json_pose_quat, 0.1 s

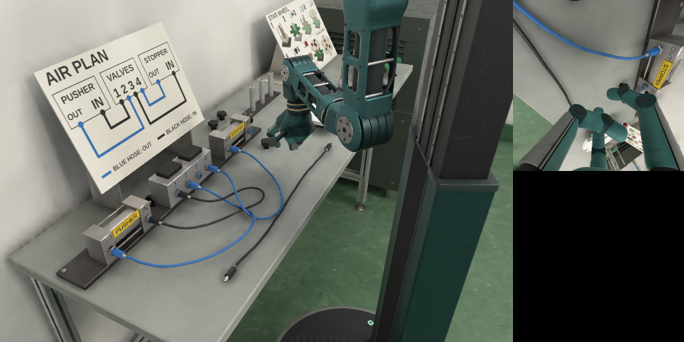R 213 -253 912, 21 -46 -86, 34 -79 51, 34, tips 0 29 106, 20 12 152, -20 12 153. Base. Camera 210 793 1534, 7 -83 -56, -100 -6 -3
{"arm": {"position": [0.213, -0.253, 0.912], "rotation": [0.256, 0.945, 0.194, 0.057], "gripper": 0.034, "thumb": [0.000, 0.029, 0.106], "index": [0.020, 0.012, 0.152], "middle": [-0.020, 0.012, 0.153]}, "base": [0.000, 0.000, 0.000]}

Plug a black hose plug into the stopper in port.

{"arm": {"position": [0.173, -0.291, 0.913], "rotation": [0.268, 0.962, 0.051, 0.013], "gripper": 0.035, "index": [0.021, 0.012, 0.152], "middle": [-0.021, 0.012, 0.152]}}
